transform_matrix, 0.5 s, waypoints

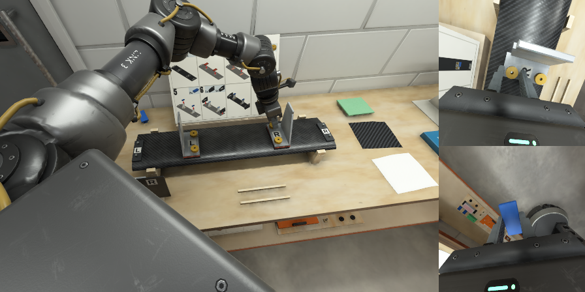R 510 -491 65, 0 0 -100, -96 -28 0, 31. L 672 208 128, 24 -24 -94, -70 -71 0, 32. Base. Head 36 52. Camera 111 45 684, 50 36 -79, 59 -81 0
right matrix: 0.278 -0.960 0.001 0.510 -0.960 -0.278 -0.003 -0.491 0.003 0.000 -1.000 0.065; gripper: 0.031
left matrix: 0.671 -0.701 0.244 0.672 -0.659 -0.714 -0.239 0.208 0.342 -0.001 -0.940 0.128; gripper: 0.032
base: 0.000 0.000 0.000
head: 0.634 0.908

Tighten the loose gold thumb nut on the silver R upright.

right gripper: 0.001
left matrix: 0.902 -0.280 0.327 0.678 -0.263 -0.960 -0.097 0.210 0.341 0.002 -0.940 0.125
